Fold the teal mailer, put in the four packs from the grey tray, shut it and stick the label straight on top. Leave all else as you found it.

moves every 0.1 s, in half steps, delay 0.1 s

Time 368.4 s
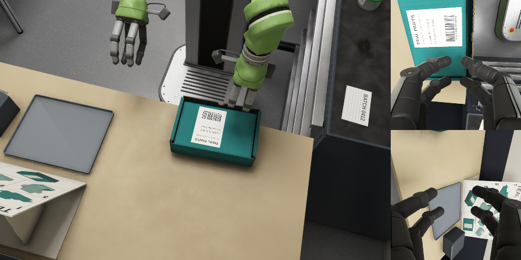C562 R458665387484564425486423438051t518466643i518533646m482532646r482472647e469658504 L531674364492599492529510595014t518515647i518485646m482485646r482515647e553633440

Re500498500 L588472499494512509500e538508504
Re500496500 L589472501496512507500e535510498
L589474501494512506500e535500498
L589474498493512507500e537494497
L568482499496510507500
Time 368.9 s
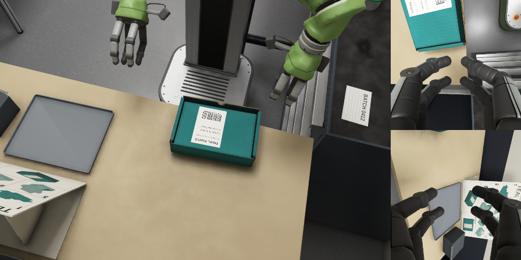C562 R458665387484564425486423438051t518466643i518533646m482532646r482472647e469657504 L555667364483598487539519590014t518515647i518485646m482485646r482515647e563634443

L533490501
hold
hold
hold
hold
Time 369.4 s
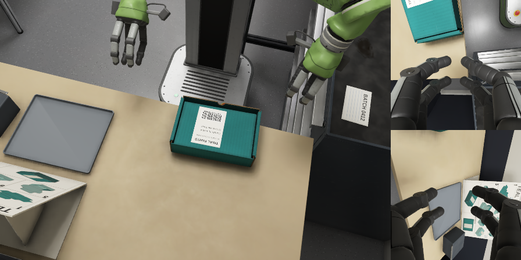C562 R458665387484564425486423438051t518466643i518533646m482532646r482472647e469657504 L561665363480597487542521588014t518515647i518485646m482485646r482515647e567633442

Lt500503500i500497500m500497500r500503500
Lt500509500i500491500m500491500r500509500
Lt500514500i500486500m500486500r500514500
Lt500516500i500483500m500483500r500517500
Lt500515500i500484500m500484500r500516500
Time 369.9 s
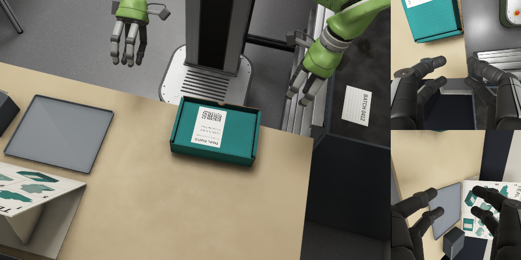C562 R458665387484564425486423438051t518466643i518533646m482532646r482472647e469657505 L561665363480597487542521589035t518526647i518475646m482475646r482525647e567633442

Lt500509500
hold
hold
hold
hold
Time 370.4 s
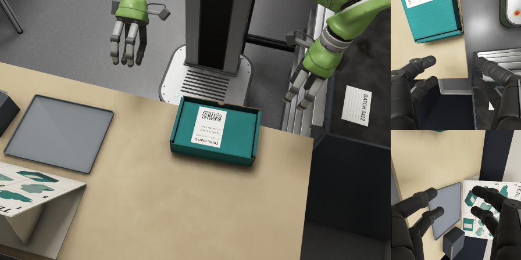C562 R458665387484564425486423438051t518466643i518533646m482532646r482472647e469657505 L561665363480597487542521589060t518538647i518462646m482462646r482538647e567633442

hold
hold
hold
hold
hold
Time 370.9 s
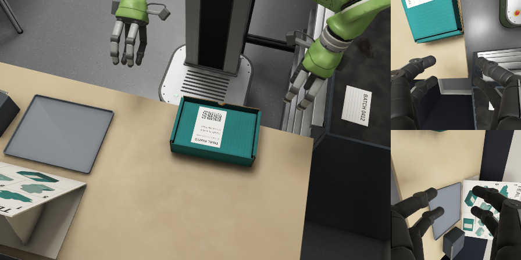C562 R458665387484564425486423438051t518466643i518533646m482532646r482472647e469657505 L561665363480597487542521589060t518538647i518462646m482462646r482538647e567633442

done
